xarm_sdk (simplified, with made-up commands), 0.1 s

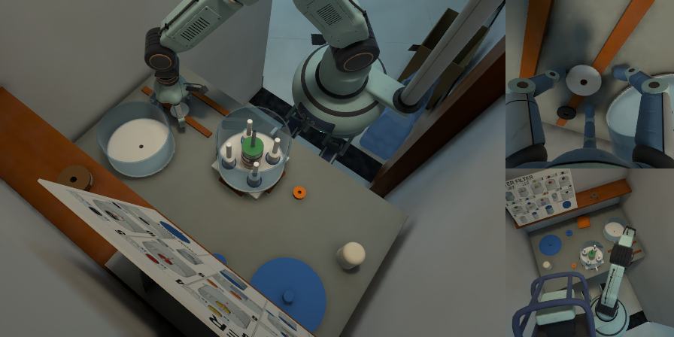R 355 -315 22, 0 0 -100, 100 2 0, 81, tips 0 -49 147, 42 24 146, -42 24 146. Base. Camera 713 192 916, -36 -22 -91, -62 79 6
arm.set_servo_cartesian([355.5, -315.4, 21.6, -179.9, -0.1, 91.1])
arm.set_gripper_position(483)
arm.move_thumb(0.0, -48.8, 146.5)
arm.move_index(41.6, 24.0, 146.1)
arm.move_middle(-41.7, 24.4, 146.3)
base.move(0.0, 0.0, 0.0)

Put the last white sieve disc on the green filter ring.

arm.set_servo_cartesian([355.4, -315.4, 15.4, -179.9, -0.1, 91.1])
arm.set_gripper_position(470)
arm.move_thumb(0.0, -47.8, 146.5)
arm.move_index(40.6, 23.0, 146.1)
arm.move_middle(-40.7, 23.4, 146.2)
base.move(0.0, -0.2, 0.0)
